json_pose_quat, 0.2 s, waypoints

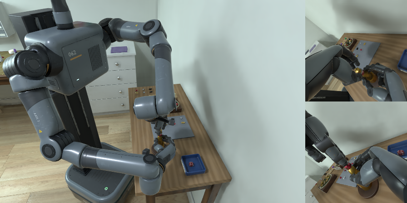R 500 -24 838, -67 70 -26, 73 69 0, 16, tips 17 29 124, 25 60 125, 6 62 124, -14 43 56. L 495 -24 899, 0 0 -100, 11 -99 0, 22, tips 17 -28 123, 25 -66 124, 6 -66 124, -13 -41 66. Base. Camera 709 -512 1441, -37 72 -59, 89 45 0
{"right": {"position": [0.500, -0.024, 0.838], "rotation": [0.560, -0.313, -0.729, -0.240], "gripper": 0.016, "thumb": [0.017, 0.029, 0.124], "index": [0.025, 0.060, 0.125], "middle": [0.006, 0.062, 0.124], "ring": [-0.014, 0.043, 0.056]}, "left": {"position": [0.495, -0.024, 0.899], "rotation": [0.001, -0.998, -0.055, -0.001], "gripper": 0.022, "thumb": [0.017, -0.028, 0.123], "index": [0.025, -0.066, 0.124], "middle": [0.006, -0.066, 0.124], "ring": [-0.013, -0.041, 0.066]}, "base": [0.000, 0.000, 0.000]}

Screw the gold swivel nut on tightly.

{"right": {"position": [0.500, -0.024, 0.837], "rotation": [0.559, -0.313, -0.730, -0.239], "gripper": 0.002, "thumb": [0.019, 0.061, 0.111], "index": [0.024, 0.046, 0.118], "middle": [0.006, 0.045, 0.116]}, "left": {"position": [0.495, -0.022, 0.899], "rotation": [0.003, -0.841, -0.541, 0.000], "index": [0.026, -0.066, 0.124], "ring": [-0.013, -0.040, 0.066]}}
